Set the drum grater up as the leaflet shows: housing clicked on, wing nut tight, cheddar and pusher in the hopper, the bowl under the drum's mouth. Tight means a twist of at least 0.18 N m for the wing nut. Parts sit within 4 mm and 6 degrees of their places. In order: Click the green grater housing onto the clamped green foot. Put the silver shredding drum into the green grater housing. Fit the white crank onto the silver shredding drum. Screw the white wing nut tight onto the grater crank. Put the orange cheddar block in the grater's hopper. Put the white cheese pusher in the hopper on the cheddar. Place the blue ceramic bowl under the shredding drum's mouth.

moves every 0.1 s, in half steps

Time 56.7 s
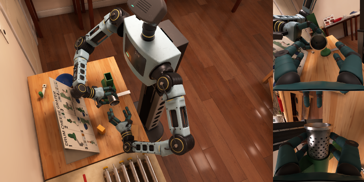C559 R488790414575562523443579477052t519466630i519534631m481534631r481466631e445753479 L501789392461496592585538537086t518551631i519449631m481449631r481551631e572738331

L480500555498500502500
hold
R499500504
hold
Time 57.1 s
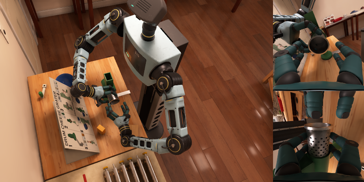C559 R487790416575561523443579477052t519466630i519534631m481534631r481466631e444753480 L497789400461496592584539537086t518551631i519449631m481449631r481551631e570740332

L501500504
hold
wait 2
L498498509
L495498515
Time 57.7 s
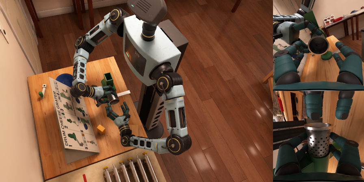C559 R487790416575561523443579477052t519466630i519534631m481534631r481466631e444753480 L497789401461496592584539537086t518551631i519449631m481449631r481551631e570740332

L490498524
L489498530
L489500528
L492500524
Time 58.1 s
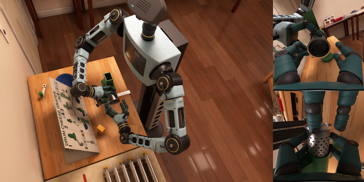C559 R487790416575561523443579477052t519466630i519534631m481534631r481466631e444753480 L496789404461496592584539537086t518551631i519449631m481449631r481551631e569742333

L495500517
hold
hold
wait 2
Lt500488500i500512500m500512500r500488500
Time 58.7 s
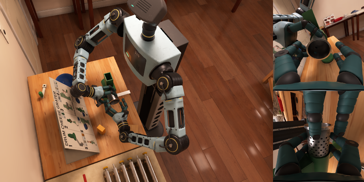C559 R487790416575561523443579477052t519466630i519534631m481534631r481466631e444753480 L495790406461496592584539537086t518551631i519449631m481449631r481551631e568743333

hold
Lt500489500i500512500m500512500r500488500
L500500502500500498500t500489500i500512500m500511500r500488500
Lt500488500i500512500m500512500r500488500
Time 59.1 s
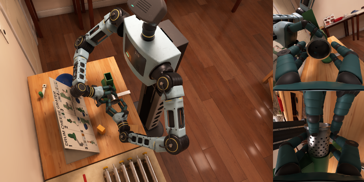C559 R487790416575561523443579477052t519466630i519534631m481534631r481466631e444753480 L495790406461496592584539537060t518538631i519461631m481462631r481538631e568743333

Lt500492500i500512500m500512500r500488500
Lt500496499i500506499m500507499r500494499
Lt500487497i500519496m500520495r500481496
Lt500478494i500532490m500532490r500469490
Lt500476494i500534489m500534489r500466489
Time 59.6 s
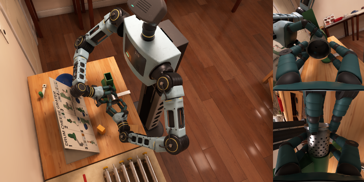C559 R487790416575562523443579477052t519466630i519534631m481534631r481466631e444753480 L495790406461497592585538537051t519534631i519466631m481467631r481534631e568742333

Rt500516498i500473493m500474494r500526494
Rt500505500i500491499m500491499r500509499 Lt499479495
Rt500499500i500501500m500501500r500499500 Lm500533489
Rt500497500i500503500m500503500r500497500
R500498502500498498500t500495500i500505500m500505500r500495500
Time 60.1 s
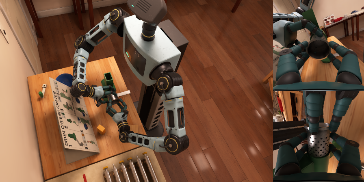C559 R487790416575562523443579477056t519464631i519537631m481536631r481464631e444753480 L495790406461497592585538537050t520533630i519467631m481467631r481533631e568742333

R494492499t500493500i500507500m500507500r500493500
R483484495
R465466486500500500500t500497500i500503500m500503500r500497500
R448452481e471456477
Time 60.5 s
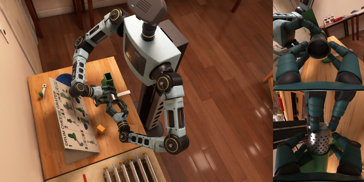C559 R485788415576561524443579477069t519458631i519543631m481542631r481458631e444752479 L495790406461497592585539537050t520533630i519467631m481467631r481533631e568742333

R427436477492496503500e459434475
R410426478483490505500e452418480
R390426488459476510500e449410499
R376432503436460516500e449414524 L501498504
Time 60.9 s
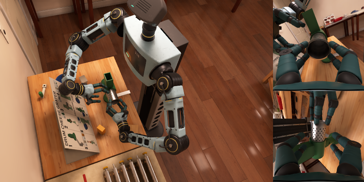C559 R472778411573564522443576468069t519458631i519543631m481542631r481458631e437741476 L495790406461497592585539537050t520533630i519467631m481467631r481533631e568742333

R364444525413444522500e454428561 L500498510
R361456550400430529500 L497498517
R364466580397420535500 L495498525500500498500
R371476605397414539500 L493498530501498496500
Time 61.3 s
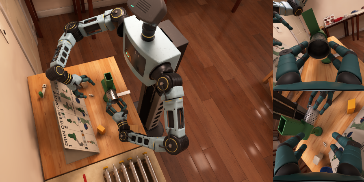C559 R454771414561579510450548428069t519458631i519543631m481542631r481458631e431732488 L495790407461497592585539537050t520533630i519467631m481467631r481533631e568743333

R377486625404410542500 L490500534507498484500
R380496634413406545500 L489500539511498473500
R378508630423402547500 L487500541515500463500
R373520617434400549500 L487498541517500458500i501533489m501533489r501467489
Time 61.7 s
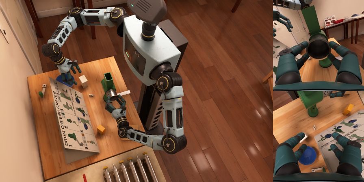C559 R433770435540591487493489401069t519458631i519543631m481542631r481458631e433728515 L493789412460497592588527539050t520533630i519467631m481467631r481533631e566745334

R362536591446396549500 L485498539518500456500i501533489m501533489r501467489
R353552564457394551500 L487498537517500458500i501533489m501533489r501467489
R348568536470392548500 L487498531513500469500i501533489m501533489r501467489
R348584514482390548500 L491500526509500480500i501533489m501533489r501467489
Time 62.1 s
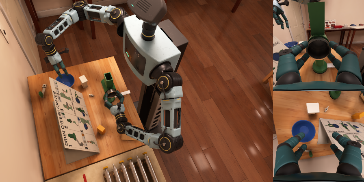C559 R411776447525595480550469419069t519458631i519543631m481542631r481458631e437727523 L490789418460498592591504540050t520533630i519467631m481467631r481533631e562747334

R353600497495388548500 L491498520i502533489m502533489r502467489
R361612485504388546500 L495500517i502533489m502533489r502467489
R374618481512390543500 Li502533489m502533489r502467489
R388614480517396538500 Li502533489m502533489r502467489
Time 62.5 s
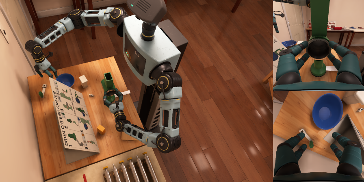C559 R388792447513598489591484462069t519458631i519543631m481542631r481458631e433732509 L488789421460498591591500540050t520533630i519467631m481467631r481533631e560748335

R414596483518414531500 Li502533489m502533489r502467489
R437572487515434524500 L501498506i502533489m502533489r502467489
R462544495511460516500 Li502533489m502533489r502467489
Li502533489m502533489r502467489
